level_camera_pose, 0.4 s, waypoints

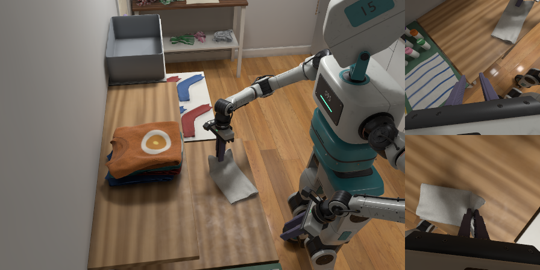R 79 1180 1192, -3 99 -14, -48 10 87, 9. L 292 1094 747, -45 87 23, 45 0 89, 40. Base. Camera 2006, 0 66 75, 100 0 0
R520795548497599486452510587009 L573774437455587523545500589040 B500500500

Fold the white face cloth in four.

R522791543494599491453505588006
